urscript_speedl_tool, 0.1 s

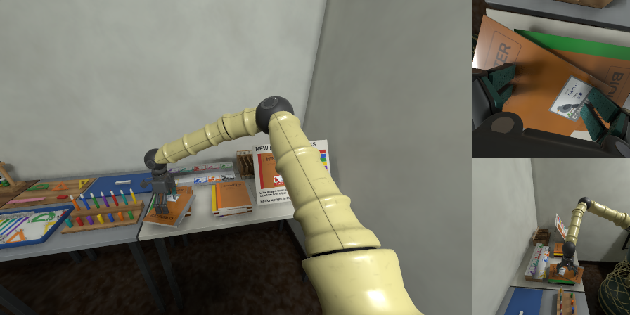R -319 552 589, 0 100 0, -3 0 100, 112. Base. Head -29 28. Camera 607, 0 47 88, 100 0 0

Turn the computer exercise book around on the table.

speedl(in_tool([0.009, -0.006, 0.000, -0.04, 0.00, -0.25]), a=5)
rq_move(0)
set_base([0.000, 0.000, 0.00])
set_head([0.00, 0.00])
